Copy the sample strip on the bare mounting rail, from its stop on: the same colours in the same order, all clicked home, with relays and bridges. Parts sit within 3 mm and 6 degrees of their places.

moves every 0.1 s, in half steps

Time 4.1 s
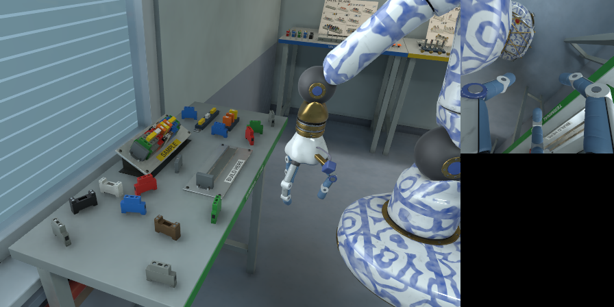C530 R542617414500600500402500520080t500452647i542524647m458524647e602500404

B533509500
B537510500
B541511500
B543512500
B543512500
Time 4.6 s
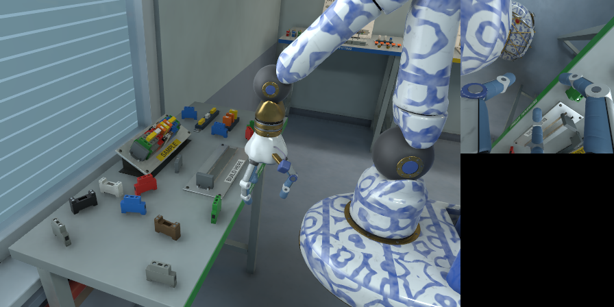C530 R519617413500600500402500520080t500452647i542524647m458524647e580500403

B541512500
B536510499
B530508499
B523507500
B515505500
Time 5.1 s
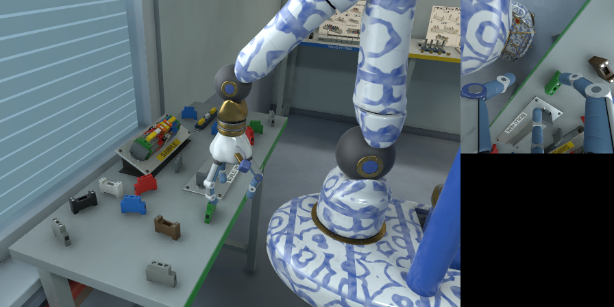C530 R501617413500600500402500520080t500452647i542524647m458524647e561500402

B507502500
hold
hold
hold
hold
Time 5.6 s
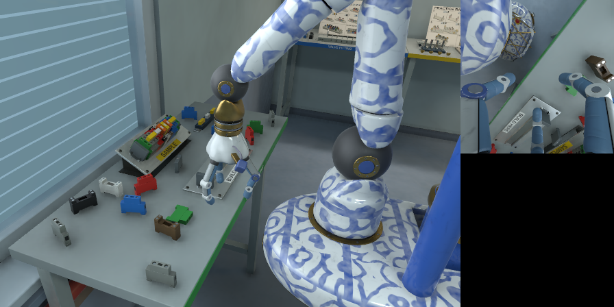C530 R500617413500600500402500520080t500452647i542524647m458524647e559500402

hold
R485498494501504508500t500503500i498499500m502499500
R467498488504510519500t500508500i493496500m507496500
R449514484509514527500t500512500i490494500m510494500
R442532482511516531500t500505500i497498500m503498500
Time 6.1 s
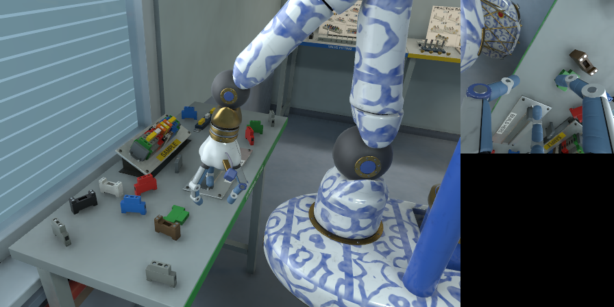C530 R492619410485599505405485527063t500461647i535520647m465520647e559500402

R456546483507512525500t500505499i494496499m506496499
R477550489504506517500t500503500i498499500m502499500
R492532495t500504500i496498500m504498500
R498510498t500505499i494497499m506497499
Rt500501500i498499500m502499500
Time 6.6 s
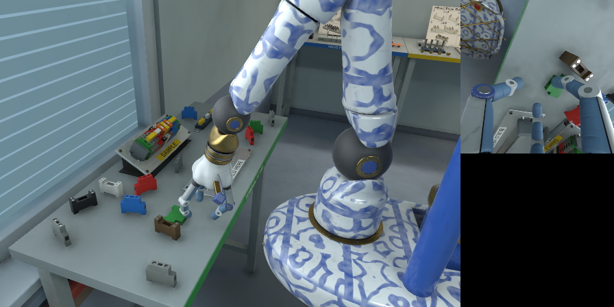C530 R487627408476597508408474531051t500467646i529517646m471517646e550501402

Rt500504499i496497499m504497499
Rt500505501i501501500m499501500
Rt500506501
Rt500510499i502501501m498501501
Rt500515494
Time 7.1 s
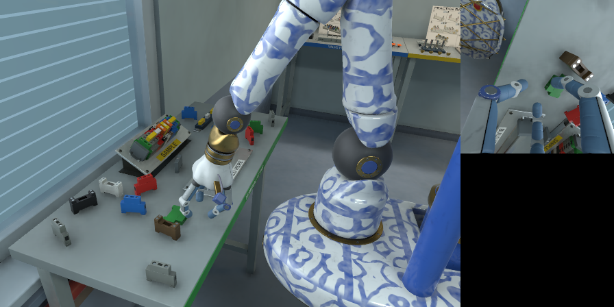C530 R487627408476597508408474531046t500476646i530517646m470517646e550501402

Rt500515494
Rt500514493
Rt500513492
Rt500513491
Rt500511493
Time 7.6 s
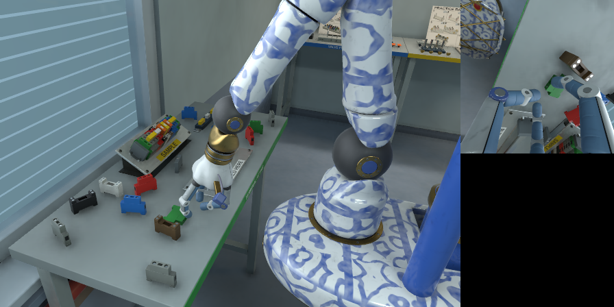C530 R487627408476597508408474531031t500499633i530517647m470517647e550501402

Rt500509494
Rt500508495
Rt500508495
Rt500509489
R498502500500502500500t500509492
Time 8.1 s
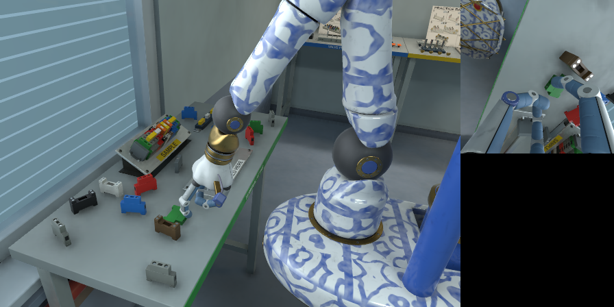C530 R487627408476597508408474531039t500514622i530517647m470517647e550501402

R480516496t500508492
R463528492500504500500t500508492
R468526495t500508492
R490518499t500506492
R500514502
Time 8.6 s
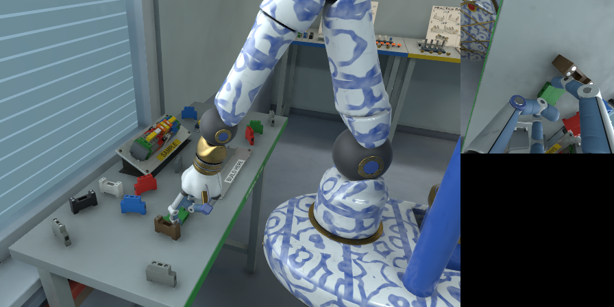C530 R481633407476597509409474533047t500525610i530518647m470517647e540504401

R498514500t500502496
R498514500t500501497
R500508500t500501497
R502504500t500501497
Rt500501497
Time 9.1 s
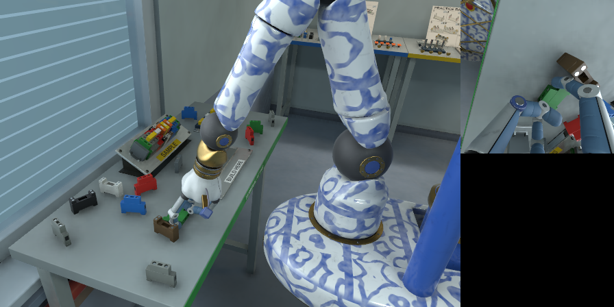C530 R481635407475597509409474533048t500527605i530518647m470518647e537505400

Rt500501497
Rt500500497
Rt500500497
R500500500
R500496500t500501500
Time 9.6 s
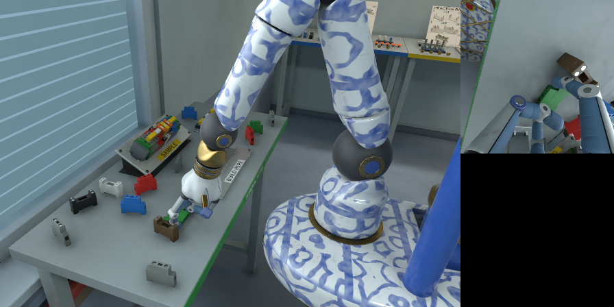C530 R481635407476597509409474533049t500528601i530517647m470517647e537505400

Rt500501501
Rt500500502
Rt500500501
hold
Ri495497500m505497500
Ri496498501m504498501
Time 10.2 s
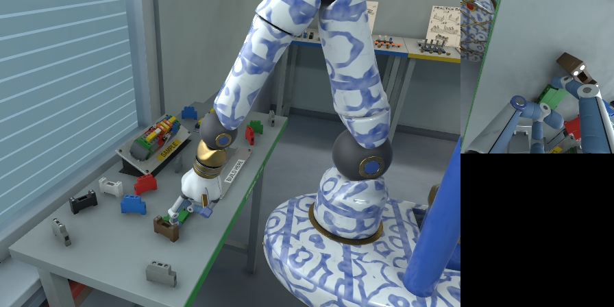C530 R481634407476597509409474533048t500528603i529517647m471517647e538504400

Ri496498501m504498501
Ri495498500m505498500
Ri495497500m505497500
Ri494497499m506497499
Ri494497499m506497499
Ri494497499m506497499
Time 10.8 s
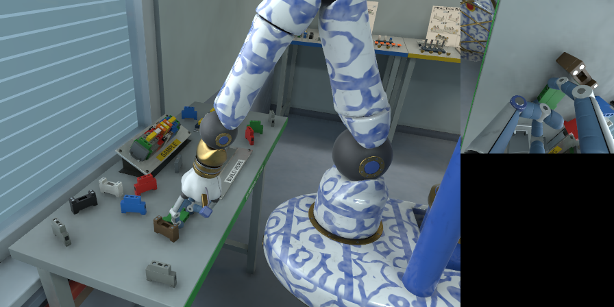C530 R481634407476597509409474533041t500528602i525513648m475514648e538504400

Ri494498499m506498499
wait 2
R500474500
R500444502
R499430506497490492500
R495432508494480481500
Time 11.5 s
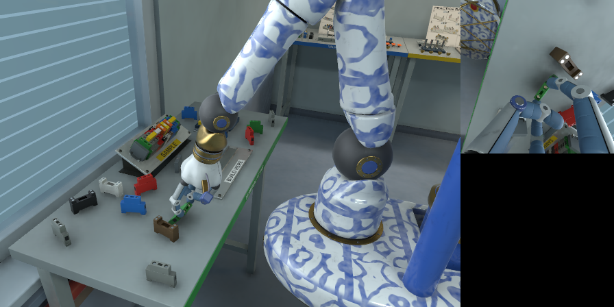C530 R481624407478597508408476530039t500528603i524512648m476513648e547502402

R489452507491472471500
R489472507492464465500m505499499
R489486509494462463500i495499499
R491492509496462461500
R491496509500462462500
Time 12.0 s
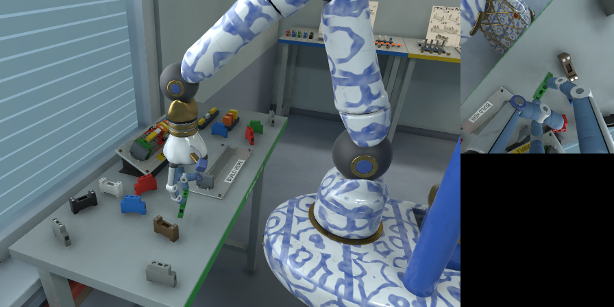C530 R479616409508600500400508499040t500528602i525512649m475512649e539504406

R491498509502462462500
R491498507504462462500
R491500507508462463500
R491500507512462463500
R491502507514462465500
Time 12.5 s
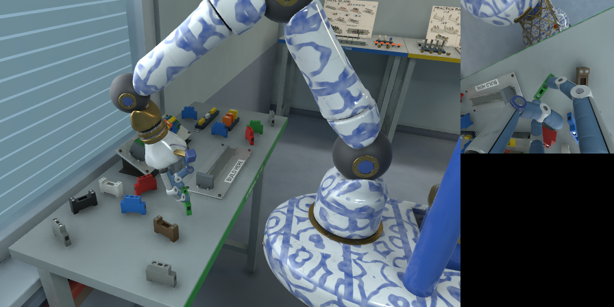C530 R478615412540590515416543467040t500528602i525512649m475512649e520514407

R493502505516462466500
R494502503520462466500
R494504503522460468500
R495504506523460470500
R497502506525462473500
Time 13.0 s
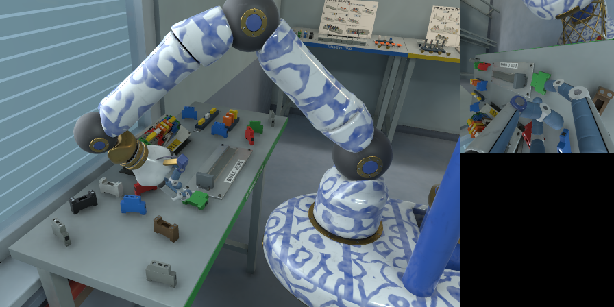C530 R476615414554569548449572452033t500528603i519511647m481512647e507525400

R497504506527462475500
R495506506529462477500
R497506506531462477500
R497508506532460479500
R497512506532462483500
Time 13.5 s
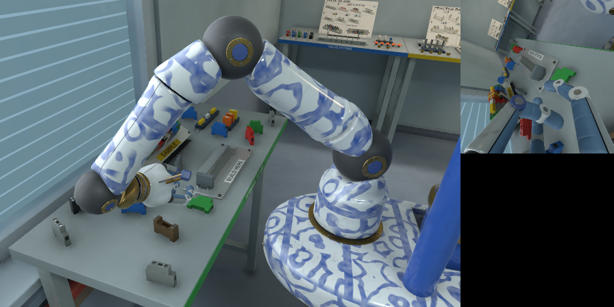C530 R475616417542540581483592464032t500528602i519511647m481512647e501533388

R500524504525472489500
R502534504515484494500
R502524502
R500508500502498500500
hold
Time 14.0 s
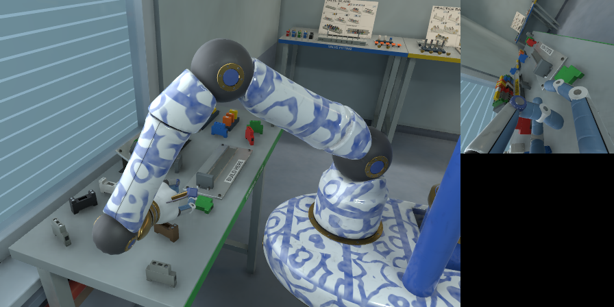C530 R474621418532526591493596475032t500528602i519511647m481512647e498540382

hold
R504486502494500501500t500488521i497498499m504497499
R506474505487500505500t500455541i501500499m499500499
R509478507477502510500t500450538i507503500m493503500
R513488509466502512500t500452521i512507500m487507500
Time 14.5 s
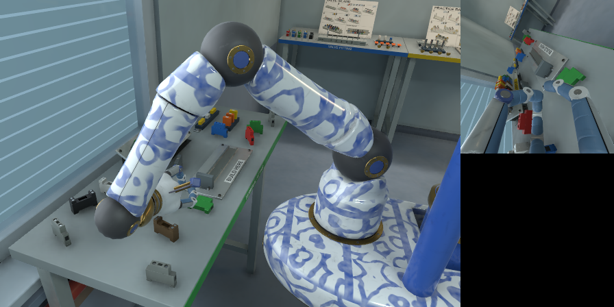C530 R475618419531536588489593465020t500492640i520511647m480511647e502532386

R515494512460502514500t500471506i515509500m485509500
R515494512458504516500t500478501i516509500m484509500
R515494512460504516500t500484500i514508500m487508500
R515496512460502516500t500489500
R515496512460502516500
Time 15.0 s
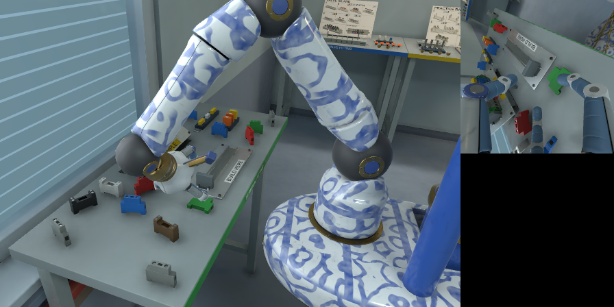C530 R479617422524570567477572434077t500454647i540523647m460523647e517516398

R515496512460504516500
R515496512460504516500
R515496514460502516500
R517498514460502516500
R517498514460502516500
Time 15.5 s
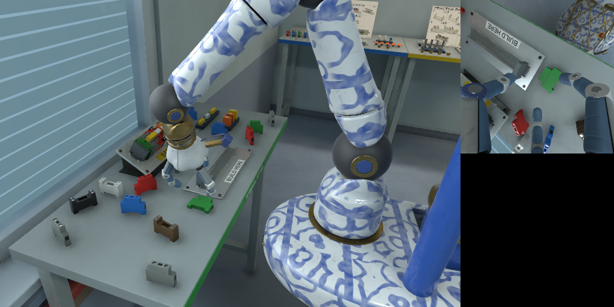C530 R483617424514592536468538413080t500452647i542524647m459524647e535506407

R515498514460502516500
R515500514460504516500
R516502516460504516500
R516502516462502516500
R513504511468502513500
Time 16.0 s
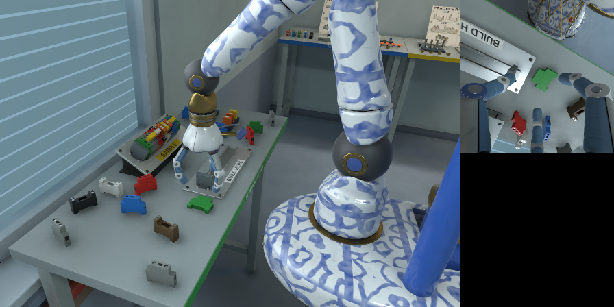C530 R487618427500600499463499407080t500452647i542524647m459524647e546503412

R509504509477502510500
R506504505487500507500
hold
hold
hold
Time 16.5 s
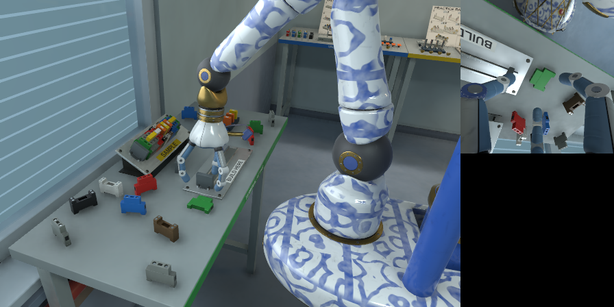C530 R488619428495599488463487408080t500452647i542524647m459524647e548503414

Rt500510500
Rt500504503
Rt500506502
Rt500515497
hold
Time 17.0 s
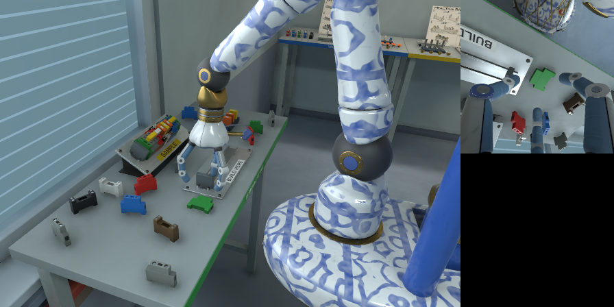C530 R488619428495599488463487408073t500462648i542524647m459524647e548503414

Rt500515496
Rt500515494
Rt500514494
Rt500514493
Rt500511494
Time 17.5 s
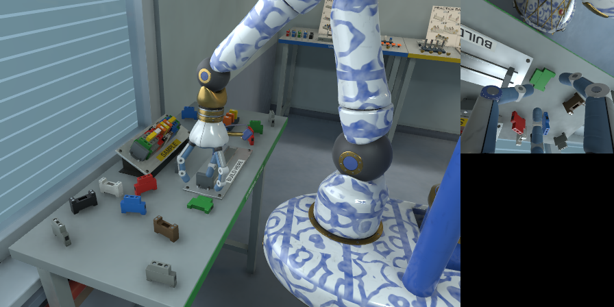C530 R488619428495599488463487408057t500487639i542524647m459524647e548503414

Rt500510495
Rt500509495
R500504500t500508496
R498524500t500508496
R498544498t500508496
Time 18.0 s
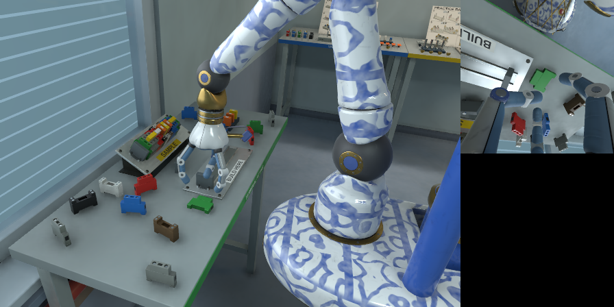C530 R488621428495599488463487408049t500502631i542524647m459524647e546503416

R498546498t500507496
R500538500500500500500t500507495
R502532500t500509490
R500528498500500500500t500509492
R500522498t500508492
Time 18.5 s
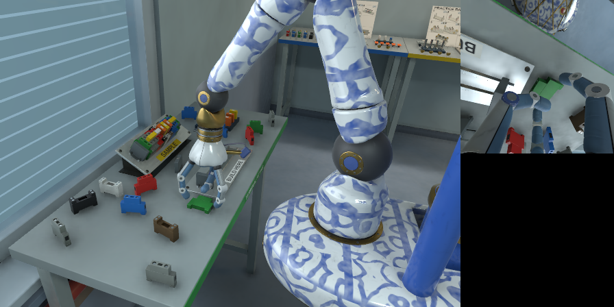C530 R488632427496599487463487408058t500515621i542524647m459524647e539507421

R500516500t500508492
R502512500t500507491
R500508500t500507491
R500504500t500505493
Rt500503495
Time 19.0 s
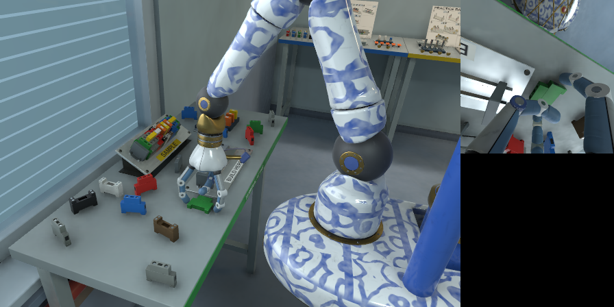C530 R487634427495599487463486408066t500526608i542524647m459524646e537508422

Rt500500498
hold
Rt500499499
R500500500
R500496500t500500498
Rt500500498
Rt500500498
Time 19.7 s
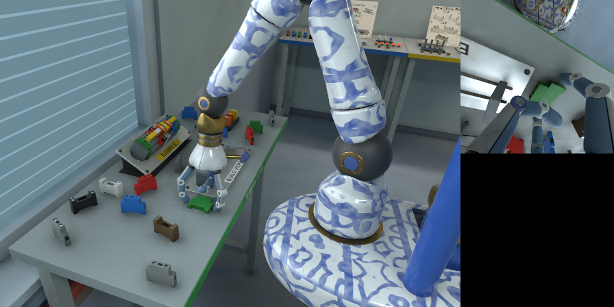C530 R487634427495599487463487408066t500527604i542524647m459524647e538507422

Rt500500498
Rt500500497
Ri493496500m507496500
Rt500500497
Ri493496500m506496500
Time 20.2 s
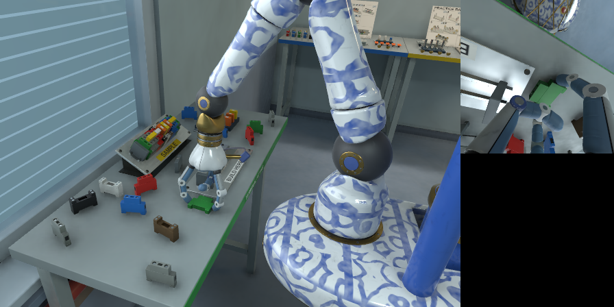C530 R487634427495599488463487408058t500527599i537521647m464521647e538507422

Rt500501500i494497500m506496500
Ri494497500m506496500
Rt500501502i494497500m507496500
Rt500501502
Rt500501502m506499499
Rt500500502i494499499
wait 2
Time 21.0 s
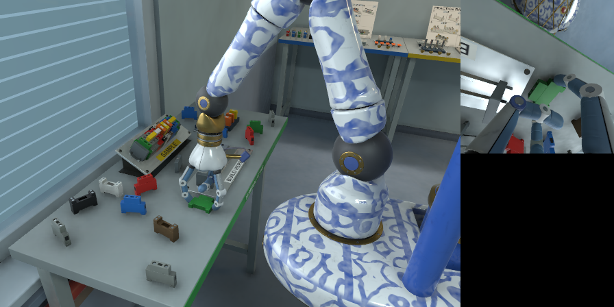C530 R487634427495599487463487408056t500528602i535519647m465518647e538507422

R500474500502498498500
R500450496506494497500
R499450488519488492500
R498462484532482487500
R498474482538478488500
